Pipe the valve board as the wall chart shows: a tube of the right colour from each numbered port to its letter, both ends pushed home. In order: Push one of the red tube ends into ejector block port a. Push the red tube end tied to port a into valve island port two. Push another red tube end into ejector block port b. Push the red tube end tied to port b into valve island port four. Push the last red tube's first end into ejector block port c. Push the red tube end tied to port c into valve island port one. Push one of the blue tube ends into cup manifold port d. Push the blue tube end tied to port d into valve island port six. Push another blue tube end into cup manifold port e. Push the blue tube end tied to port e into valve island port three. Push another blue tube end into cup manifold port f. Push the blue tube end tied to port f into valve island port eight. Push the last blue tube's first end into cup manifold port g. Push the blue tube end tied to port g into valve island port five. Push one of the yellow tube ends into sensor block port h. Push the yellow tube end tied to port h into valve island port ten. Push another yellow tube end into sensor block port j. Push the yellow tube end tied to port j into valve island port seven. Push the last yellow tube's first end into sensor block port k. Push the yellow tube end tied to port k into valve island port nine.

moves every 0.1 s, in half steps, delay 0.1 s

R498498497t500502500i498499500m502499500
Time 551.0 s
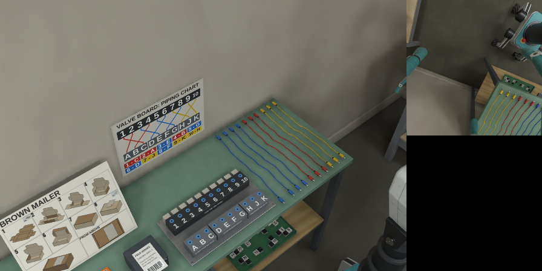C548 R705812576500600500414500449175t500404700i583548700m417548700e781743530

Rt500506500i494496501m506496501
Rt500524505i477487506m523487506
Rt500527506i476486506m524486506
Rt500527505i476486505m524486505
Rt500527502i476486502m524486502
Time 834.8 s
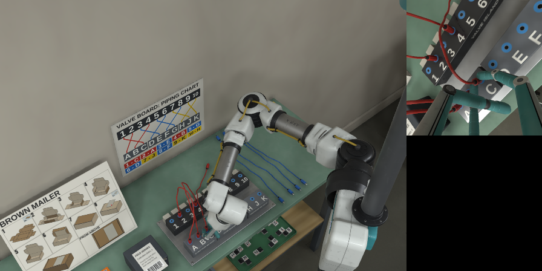C548 R494872474469589533562545436038t500553655i510505700m489506700e538779531

hold
hold
R502504499
hold
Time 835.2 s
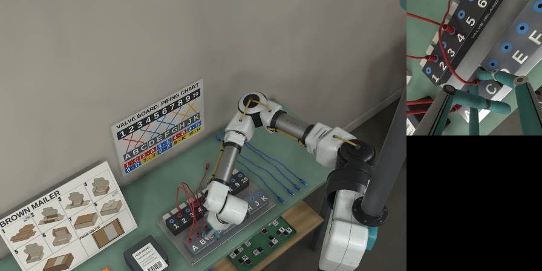C548 R494872474469589533562545436038t500553655i510505700m489505700e538780531

hold
hold
hold
R501506497
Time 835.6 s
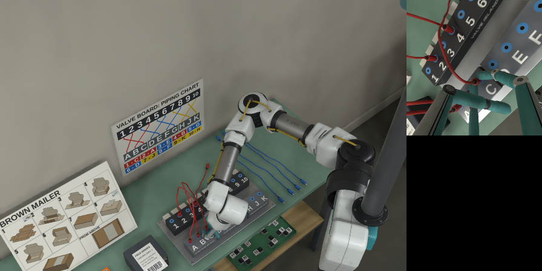C548 R494873474469589533562545436038t500553655i510505700m489505700e538780531

hold
R501506497
hold
hold
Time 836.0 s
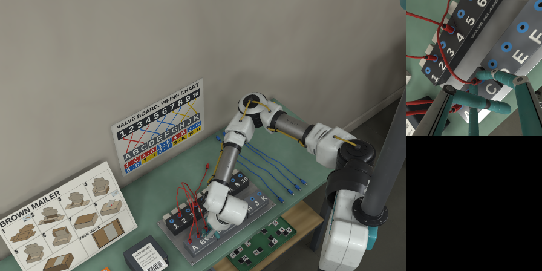C548 R494873474469589533562545436037t500553655i510504700m490505700e538780531

Ri509505500m493504500
Ri508505499m491505500
Rm491505500
Ri504502500m496502500
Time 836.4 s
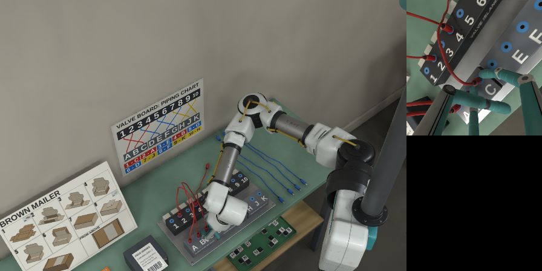C548 R494874474469589533562545436049t500553655i517509699m482509700e538780531

Ri499500501m502500500
R501498497m504499500
Ri497499500
hold
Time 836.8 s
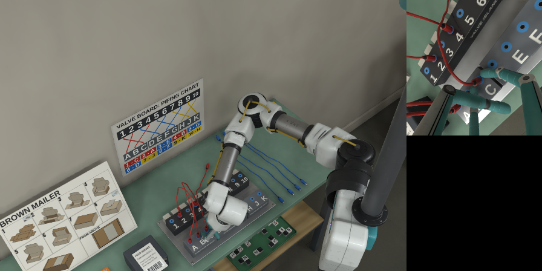C548 R494874474469589533562545436046t500553655i516509700m484509700e538780531

hold
R501490497499500498500
R501482497497500495500
R499476498494500494500
R502474499494500494500
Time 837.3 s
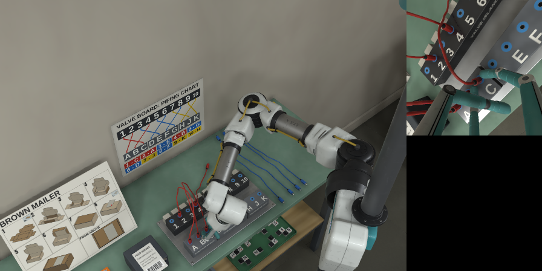C548 R494873473470590533562544435046t500553655i516509699m485509700e538780531

R502476499495500496500e513482516
R502480499495500496500e511482512
R499486498
R501492497
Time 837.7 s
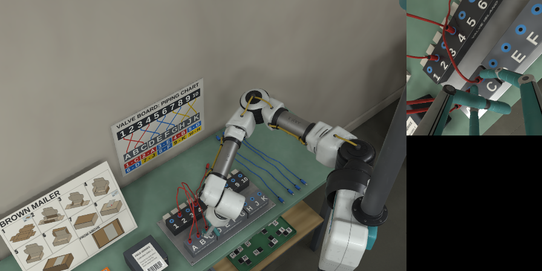C548 R494869473472592529563540434046t500553655i516509699m485509700e540777533

hold
hold
hold
R502498496
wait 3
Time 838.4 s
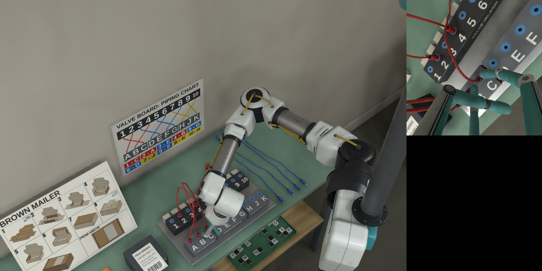C548 R494868473473592529563539433046t500553655i516509699m485509700e540776533

Ri492496500m508496500
hold
hold
hold
Ri497499500m502499500
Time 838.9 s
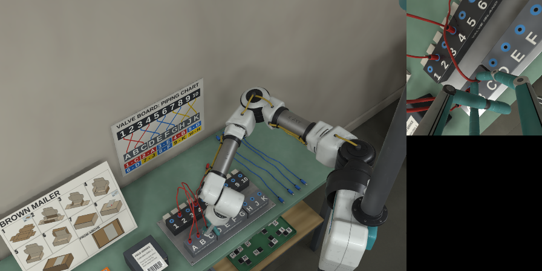C548 R494868473473592529563539433036t500553655i509505700m491505700e540776533

Ri496498499m503498499
Ri495498500m504498499
Ri494498499m505498498
Ri493498498m506498497
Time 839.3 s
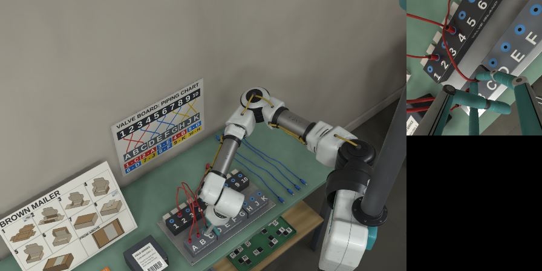C548 R494868473473592529563539433035t500553655i509504700m491504700e540776533

Ri492499497m507499497
hold
hold
R501502497
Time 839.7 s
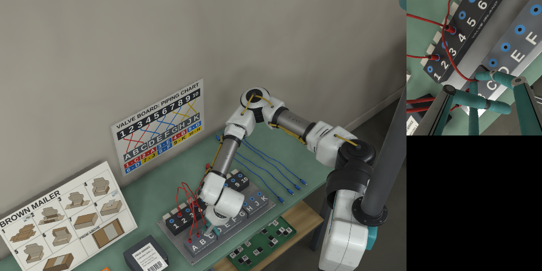C548 R494868473473592529563539433034t500553655i508504700m492503699e540776533

R501506497
R502508499
R502508499i499502499m501503501
R502510499i498503499m502506502
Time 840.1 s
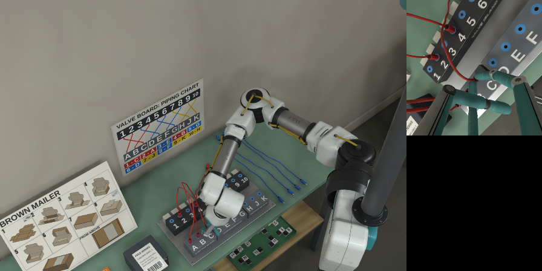C548 R494869473473592529563539433034t500553655i508503700m492501698e540777533

R502510499i497505499m502509504
R503510498i496505499m503509502
R503510498i495507500m504510502
R503514498499500498500i494507501m505511501
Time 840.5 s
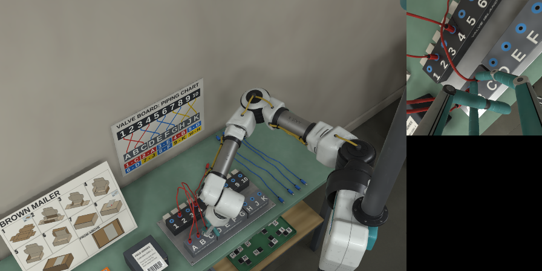C548 R494870473473592529563540433035t500553655i509505699m492505701e540777533

hold
R504514499
R504514499
hold
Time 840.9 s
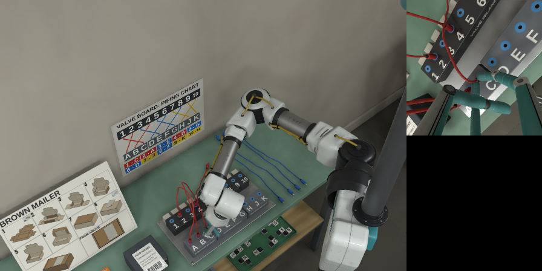C548 R494870473473592528563539433037t500553655i509507700m492508701e540778533

Ri498496499m501494497
Ri497494499m501492496
Ri495494499m500493496
Ri494499500m502497497
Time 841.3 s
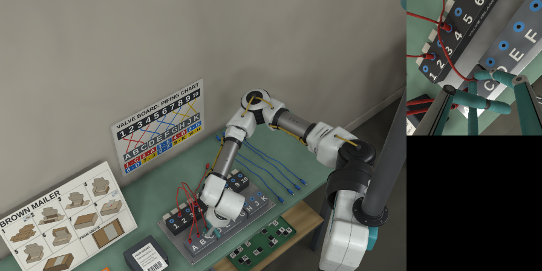C548 R495871473473592528564539433034t500553655i509501699m491501698e540778533

Ri493504500m504502499
R496502501i493509501m507507501
R496494501
R496492501i500505501m503504502
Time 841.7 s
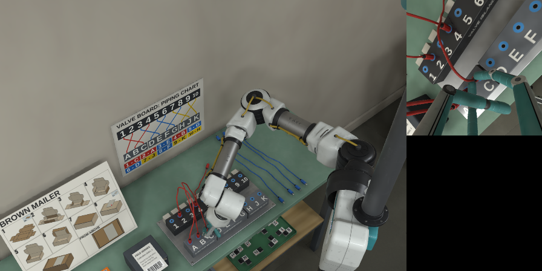C548 R495871473473592528564539433035t500553655i508503700m491503699e540778533

Ri499505500m504504502
Rm505503501
Ri497502499m506502501
Ri495500498m506501499
